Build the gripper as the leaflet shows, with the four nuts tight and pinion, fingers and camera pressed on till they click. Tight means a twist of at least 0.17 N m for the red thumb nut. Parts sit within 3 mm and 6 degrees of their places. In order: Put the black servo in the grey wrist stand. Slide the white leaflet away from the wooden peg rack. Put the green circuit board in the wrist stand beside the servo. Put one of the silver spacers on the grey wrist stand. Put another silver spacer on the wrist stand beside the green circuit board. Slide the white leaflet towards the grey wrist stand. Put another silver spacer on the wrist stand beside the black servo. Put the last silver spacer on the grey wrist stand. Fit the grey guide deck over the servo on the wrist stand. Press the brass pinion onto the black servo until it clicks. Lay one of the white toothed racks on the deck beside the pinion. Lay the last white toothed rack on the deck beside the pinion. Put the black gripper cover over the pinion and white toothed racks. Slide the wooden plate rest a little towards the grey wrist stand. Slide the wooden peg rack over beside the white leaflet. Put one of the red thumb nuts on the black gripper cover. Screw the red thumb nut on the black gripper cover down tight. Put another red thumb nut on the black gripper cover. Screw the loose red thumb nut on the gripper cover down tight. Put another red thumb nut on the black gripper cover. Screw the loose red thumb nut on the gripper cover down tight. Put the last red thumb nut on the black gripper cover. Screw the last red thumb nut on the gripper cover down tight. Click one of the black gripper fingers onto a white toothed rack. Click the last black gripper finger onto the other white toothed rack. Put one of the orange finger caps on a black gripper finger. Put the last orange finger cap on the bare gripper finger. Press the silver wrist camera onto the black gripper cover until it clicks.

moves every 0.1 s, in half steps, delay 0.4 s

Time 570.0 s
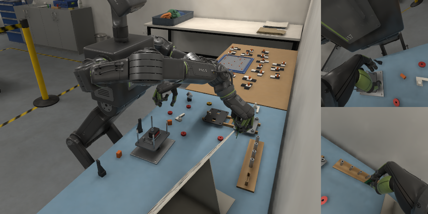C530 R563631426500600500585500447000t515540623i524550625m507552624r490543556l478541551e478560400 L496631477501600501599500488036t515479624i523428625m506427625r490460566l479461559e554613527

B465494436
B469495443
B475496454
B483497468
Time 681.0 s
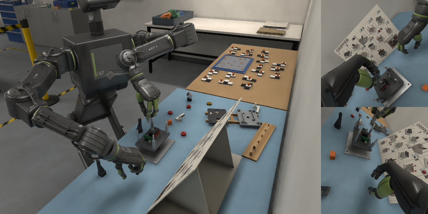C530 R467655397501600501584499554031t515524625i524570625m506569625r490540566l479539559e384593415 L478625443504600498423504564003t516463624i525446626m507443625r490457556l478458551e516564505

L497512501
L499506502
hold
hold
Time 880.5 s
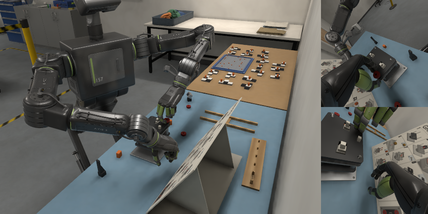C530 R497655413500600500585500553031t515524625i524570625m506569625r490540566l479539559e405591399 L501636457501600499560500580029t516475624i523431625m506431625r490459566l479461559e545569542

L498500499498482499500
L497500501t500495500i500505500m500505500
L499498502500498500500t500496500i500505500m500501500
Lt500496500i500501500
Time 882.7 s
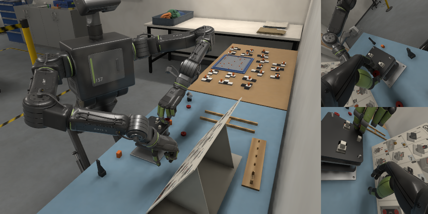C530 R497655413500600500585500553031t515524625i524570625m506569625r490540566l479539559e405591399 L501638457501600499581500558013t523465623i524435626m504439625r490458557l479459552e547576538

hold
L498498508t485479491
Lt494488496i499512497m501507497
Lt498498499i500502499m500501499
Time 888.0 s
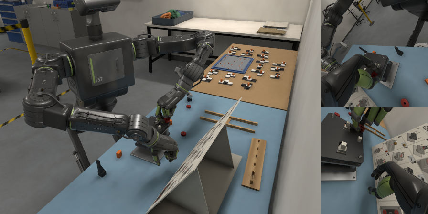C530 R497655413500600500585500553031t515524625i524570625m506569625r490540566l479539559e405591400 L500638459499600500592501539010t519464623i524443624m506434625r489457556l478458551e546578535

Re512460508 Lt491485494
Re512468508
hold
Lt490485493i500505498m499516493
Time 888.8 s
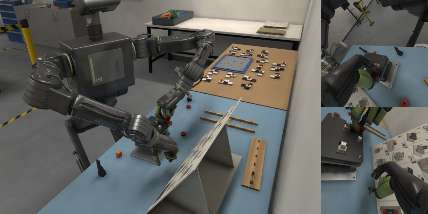C530 R497655413500600500585500553031t515524625i524570625m506569625r490540566l479539559e409578401 L500638459499600500592501539010t518464623i523442624m506434625r489457556l478458551e546577535

Lt499499500i499500500m500501500
Lt500502500i500498500m500498500
Lt500504500i500496500m500497500
Lt499504500i500497500m500497500
Lt499503500
Lm500499500
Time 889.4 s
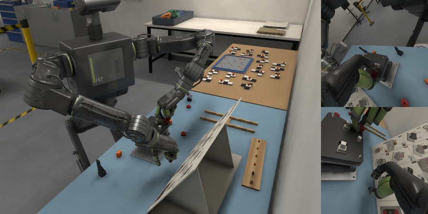C530 R497655413500600500585500553031t515524625i524570625m506569625r490540566l479539559e409578401 L501638459499600500592501539013t519465623i524441624m506432626r489457556l478458551e546577535

hold
Rt500498500i500502500m500502500 L499490497m500502499
L501476498i499501499m500502500
R500494506m500502500 L504458501501492498500
R505488518500498500500 L508442509501480498500
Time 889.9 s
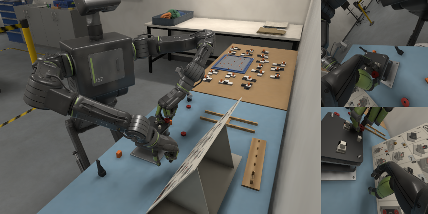C530 R497655413500600500585500553031t515524625i524570625m506569625r490540566l479539559e409578401 L501638458500600499592501539020t518469623i524437624m506429626r489457556l478458551e546577535

R511478537500494500500e509496505 L513436519500468500500t499504501i500496501r500501502l500501501
R519468554500490500500 L524442531500454500500t498505501i500494501r500502506l501502505
R525464569500486500500 L534452540500446500500t498505501i500494501r500501505l500502504e493480582
R531464581501480498500 L541460544500442500500t498504501r500501503l501501506e490488591
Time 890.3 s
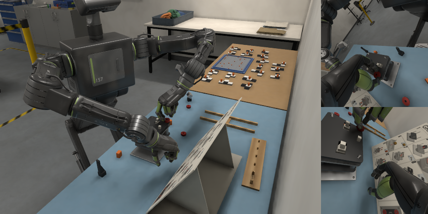C530 R498655414500600500585500553034t515522625i524571625m506571625r490540566l479539559e410577402 L502632458500600500590500544019t518469623i523438624m506431626r489457556l478458551e546574538

R533470588500478500500 L546466548500442500500i500498501r501502504e486502590
R534478592500478500500e551506524 L548472553500442500500l501501504e481514593
R536486593500480500500e552520527 L546478552500442500500l500500502
R534500592500480500500e558516535 L541486549500446500500r500500502
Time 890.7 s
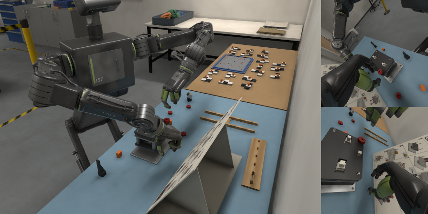C530 R502648427500600500580500560034t515522625i524571625m506572625r490540566l479539559e416574405 L508620465500600499569500572027t516473624i523432625m506431626r490459561l478460555e545570556

R531514587501478498500e559522538 L537492543501452498500l500500501
R529524580501478498500e555532538 L531498535501458498500
R525530569501482498500e548546534 L525500529500468500500r500499501
R519532554500486500500e537548530 L521504527502476501500
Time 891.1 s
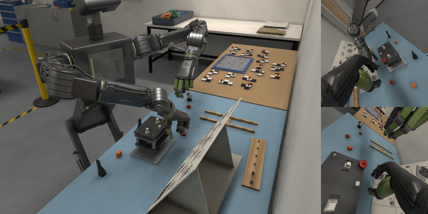C530 R510645447500600500569500573034t515522625i524572625m506572625r490540566l479539559e428576412 L519615477500600499531501595030t516476624i523431626m506431626r491461564l479461559e540575575

R515528540501490498500e528544524 L518502522501484498500
R509524532e517544518 L512504516501492498500e492512512
R506512521501498498500e511534512 L508500509500496500500
R502514513500498500500e509526511 L502502507
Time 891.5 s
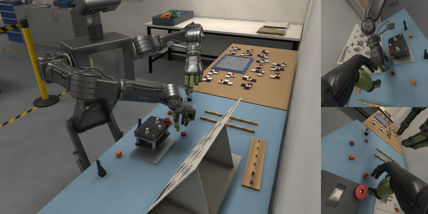C530 R517651464500600500557500582034t515522625i524572625m506572625r490540566l479539559e438584419 L526615485500600498503502600030t516476624i523431626m506431626r491460566l478461560e536580583

R501508511e504520508 L501500504
R500502508e503516505 L499498502501500498500
R499502504e505512506
Re501506503
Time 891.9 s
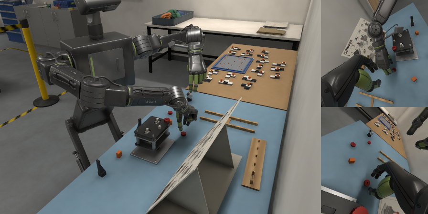C530 R519656470500600500554499584034t515522625i524572625m506572625r490540566l479539559e441592422 L529617488500600499496501600030t516476624i523431626m506431626r491460566l479461560e535583586

hold
hold
hold
hold
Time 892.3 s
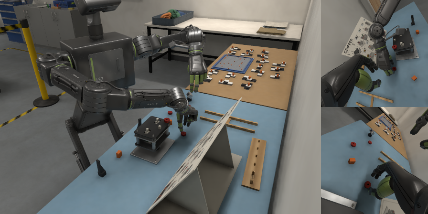C530 R520657471500600500553500585034t515522625i524572625m506572625r490540566l479539559e441594422 L529616488501600499496501600030t516476624i523431626m506431626r491460566l479461560e535583586

hold
R496498499 L494498498
hold
hold
hold
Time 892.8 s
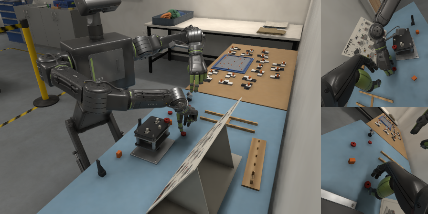C530 R520657471500600500553500585034t515522625i524572625m506572625r490540566l479539559e441594422 L529617488500600499496501600030t516476624i523431626m506431626r491460566l479461560e535583586

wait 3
R496514499e503524505
R497532497e498542506
R497540497e498548508
R496536499e499546510
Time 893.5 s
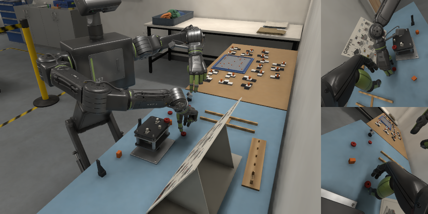C530 R520657471500600500553500585034t515522625i524572625m506572625r490540566l479539559e441594422 L529617488500600499496501600030t516476624i523431626m506431626r491460566l479461560e535583586

R498520499
hold
R497498501
Rt500507500i500495500m500495500
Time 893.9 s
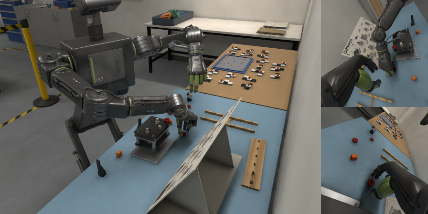C530 R519665470500600500553500585034t515522625i524572625m506572625r490540566l479539559e440604423 L529617488500600499496501600030t516476624i523431626m506431626r491460566l479461560e535583586

hold
Ri500495500
Rt500506500i500495500m500495500
Rt500505500i500495500m500495500
Rt500505500i500495500m500495500
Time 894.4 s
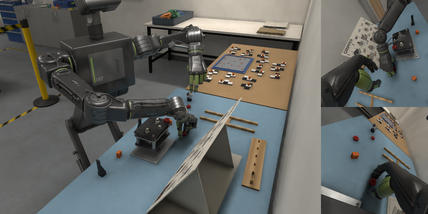C530 R520666470500600500553500585030t515525625i524569625m506569625r490540566l479539559e440605424 L529617488500600499496501600030t516476624i523431626m506431626r491460566l479461560e535583586

Rt500502499i500499500m500499500
Rt501507498i499497499m500499499
Rt501511496i499495498m500497498r500500497l500501498
Rt501514496i499494498m500495498l501500497
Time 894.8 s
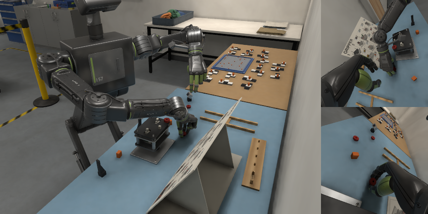C530 R520666470500600500553500585020t515530625i524565626m506564625r490540566l479539559e440605424 L529617488500600499496501600030t516476624i523431626m506431626r491460566l479461560e535583586

Rt501512497r500500497l501501497
Ri499493498r500500497l501501497
Rt502511497m499494498r500500497
Rl500500498
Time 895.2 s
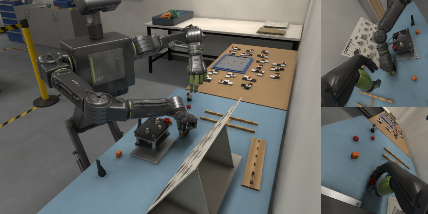C530 R520666470500600500553500585018t515531624i524564626m506564625r490540565l479539558e440605424 L529617488500600499496501600030t516476624i523431626m506431626r491460566l479461560e535583586

Rr500500497l500500498
R497496501
R497482501m500495498r500501497l500501498e500500500
R496464499e495496494
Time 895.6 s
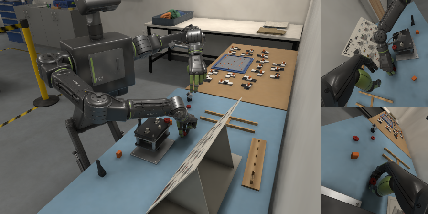C530 R520666470500600500553500585017t514531624i524564625m506564625r490540561l479540555e440605424 L529617488500600499496501600030t516476624i523431626m506431626r491460566l479461560e535583586

R493442496500504500500e493482487
R488424490500506500500r499501499l500501499e491464481
R481412479500508500500e482450471
R472410470500512500500
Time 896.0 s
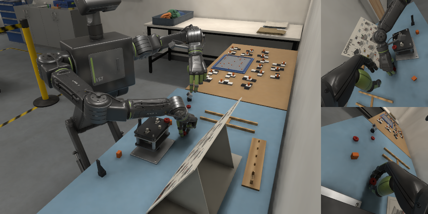C530 R520664471500600500553500585017t515531624i524564625m506563625r490541558l479541553e439604423 L529617488500600499496501600030t516476624i523431626m506431626r491460566l479461560e535583586

R463412459500512500500r500501499l500500499
R453422450500512500500
R447432441500512500500
R443442434500510500500e437468461
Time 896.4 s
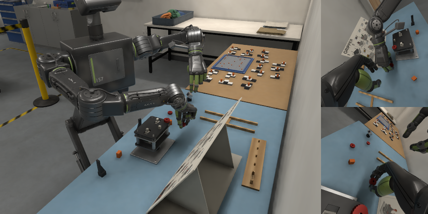C530 R517647467501600500558499582017t515531624i524564625m506563625r490542557l478542552e434595416 L529617488500600499496501600030t516476624i523431626m506431626r491460566l479461560e535583586

R438454430501510503500e432470464
R436462430501512503500 Le499498502
R438474430500512500500
R441486433500510500500
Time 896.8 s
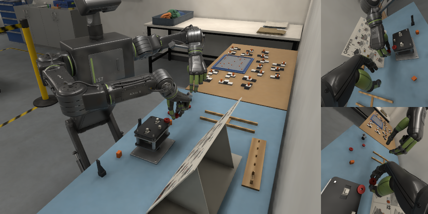C530 R507631455501600500565499576017t515531624i524564625m506563625r490542556l478542551e421586406 L529617488500600499496501600030t516476624i523431626m506431626r491460566l479461560e535583586

R450512446499508502500
R464524461500506500500
R477534478
R487532488499502502500
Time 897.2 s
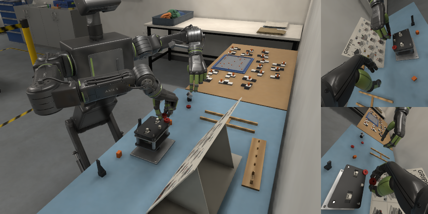C530 R494624440501600500571499570017t515531624i524564625m506563625r490542556l478542551e404583399 L529616488501600499496501600030t516476624i523431626m506431626r491460566l479461560e535583586

R493526496
R496520499
R497512501
R497506501
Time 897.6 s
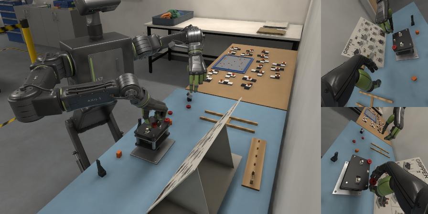C530 R487630432501600500574499567017t515531624i524564625m506563625r490542556l478542551e398587398 L529617488500600499496501600030t516476624i523431626m506431626r491460566l479461560e535583586

hold
hold
hold
hold
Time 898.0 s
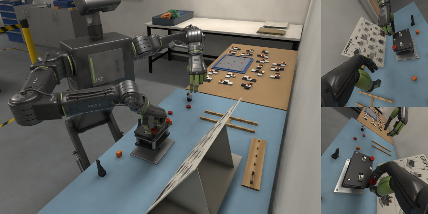C530 R487634432500600500574500567017t515531624i524564625m506563625r490542556l478542551e397589398 L529617488500600499496501600030t516476624i523431626m506431626r491460566l479461560e535583586

R496498499
R496498499501500498500
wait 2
R498500499
R497504497
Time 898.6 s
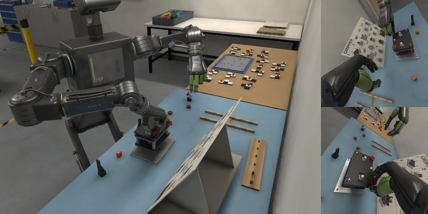C530 R487634431501600500574500567017t515531624i524564625m506563625r490542556l478542551e397589398 L529617488500600499496501600030t516476624i523431626m506431626r491460566l479461560e535583586

R497506497
R496504499
R497504501
R497504501
hold
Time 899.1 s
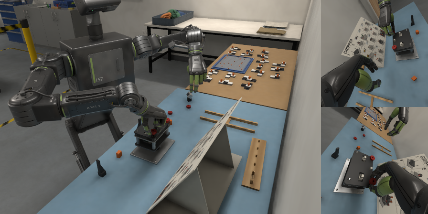C530 R487635431501600500574499567017t515531624i524564625m506563625r490542556l478542551e397590397 L529617488500600499496501600030t516476624i523431626m506431626r491460566l479461560e535583586

hold
hold
hold
hold
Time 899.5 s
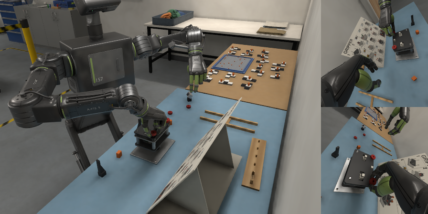C530 R487636431501600500574499567017t515531624i524564625m506563625r490542556l478542551e397591397 L529617488500600499496501600030t516476624i523431626m506431626r491460566l479461560e535583586

hold
R497500501
hold
R497500501
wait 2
R497498501500524500500
R497498503500550500500
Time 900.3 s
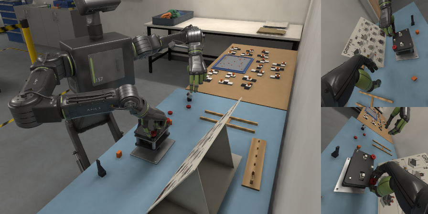C530 R487637431501600500574499567017t515531624i524564625m506563625r490542556l478542551e397591397 L529617488500600499496501600030t516476624i523431626m506431626r491460566l479461560e535583586

R497496503500566500500
R497498503500572500500
R497498503500576500500
R497498503500578500500e514496502
R499498504498580499500
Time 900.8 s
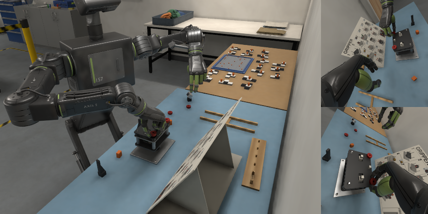C530 R486637431500600500592500540017t514531624i524563625m506563625r490542556l478542551e393587397 L529617488500600499496501600030t516476624i523431626m506431626r491460566l479461560e535583586

R499498504498588499500
R499498502500600500500e574496517
R499498502500606500500
R499496502498606499500t505511497i498493498r500501500e600498536
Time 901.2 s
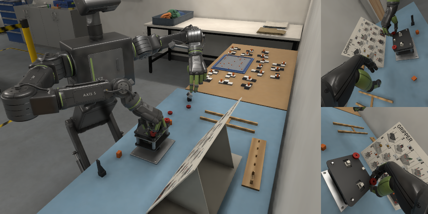C530 R486637432500600500599500483017t513531624i524563625m506563625r490542556l478542551e395585397 L529617488500600499496501600030t516476624i523431626m506431626r491460566l479461560e535583586

R499498502499606502500e601486544
R499498502499606502500e593454550
R499498502499608502500e588428561
R499496502499608502500e578428566
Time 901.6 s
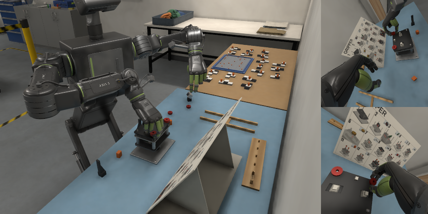C530 R487637432501600500559500419017t513531624i524563625m506563625r490542556l478542551e413585402 L529617488501600499496501600030t516476624i523431626m506431626r491460566l479461560e535583586

R500496500499594502500e560462555
R498496499499574502500
R497496501499548502500
hold
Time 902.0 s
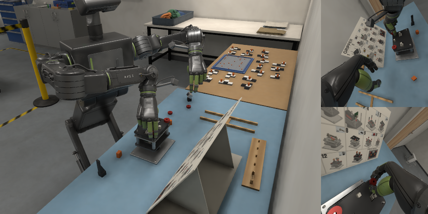C530 R487637432501600500482501402017t514531624i523563625m506563625r490543556l478542551e430573414 L529617488500600499496501600030t516476624i523431626m506431626r491460566l479461560e535583586

R497496501502504501500
hold
Rt502511497i499494498
Rt501505499i500497499m500498499
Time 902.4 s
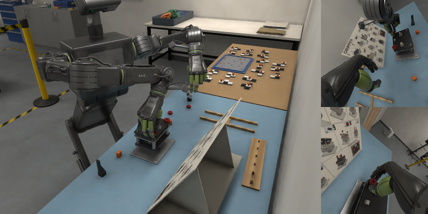C530 R487637432500600500448500415017t515531624i523563625m506563625r490543556l478542551e436573419 L529617488500600499496501600030t516476624i523431626m506431626r491460566l479461560e535583586

Rt500499500i500501500m500501500
Rt500497500i500502500m500502500
Rt500495500i500504500m500504500
Ri500504500m500504500
hold
Rt500498500i500501500m500501500r500500503l500499501
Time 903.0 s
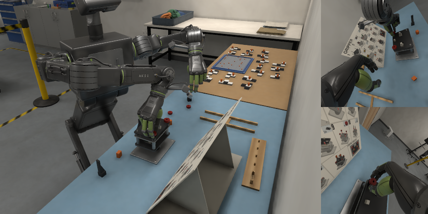C530 R487637432500600500447500415020t515529625i524565625m506565625r490543556l478542551e436573419 L529617488500600499496501600030t516476624i523431626m506431626r491460566l479461560e535583586

Rr500498506l501498505
Rr500499504l500499504
R498496499r500498506l500499503
R498494499498486499500l501498503e497480503
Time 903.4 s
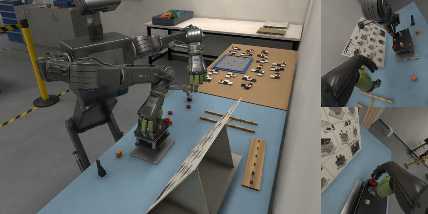C530 R487637432500600500447500415028t515526624i524569625m506569625r490543557l478542551e436573419 L529617488500600499496501600030t516476624i523431626m506431626r491460566l479461560e535583586

R496492501498464499500r500498503l501498503e487460500
R496492501500438500500r500500502e471460487
R496492499503414499500r500500502l500500502e454468473
R494494498500402500500e439484460
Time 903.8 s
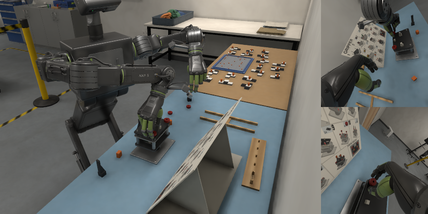C530 R487636432500600500451500413029t515525624i524569625m506568625r490541564l478539556e436571419 L529617488500600499496501600030t516476624i523431626m506431626r491460566l479461560e535583586

R494496500500398500500l500501501
R496498501500398500500l500501501
R497498501501398498500
R497498501501398498500e410508459
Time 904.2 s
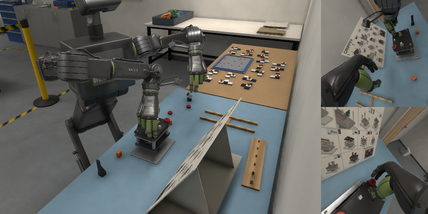C530 R487635432500600500509500400029t515525624i524569625m506568625r490540566l479538559e426565413 L529617488500600499496501600030t516476624i523431626m506431626r491460566l479461560e535583586

R496498499500398500500
R496498499500406500500e428506477
R496500499503416499500
R499498497503424499500
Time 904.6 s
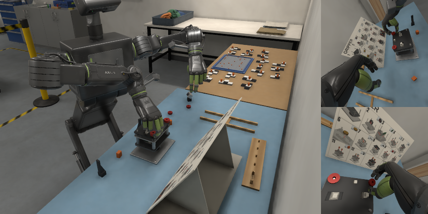C530 R487635432500600500577500436029t515525624i524569625m506568625r490540566l478539559e408566404 L529617488500600499496501600030t516476624i523431626m506431626r491460566l479461560e535583586

R499498497502430501500 L497498501
R499496497503434499500
R501496498501436498500e493548489
R500498500501432498500e504586487
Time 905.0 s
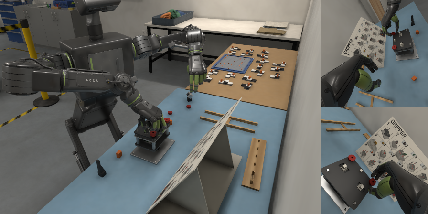C530 R486635432500600499600500497029t515525624i524569625m506568625r490540566l478539559e396567400 L529617488500600499496501600030t516476624i523431626m506431626r491460566l479461560e535583586

R498502499500424500500e518606491
R497504497500424500500t500506500i500495500m501496500e531590501
R496506499500430500500
R497504501501444498500i500495500m500495500
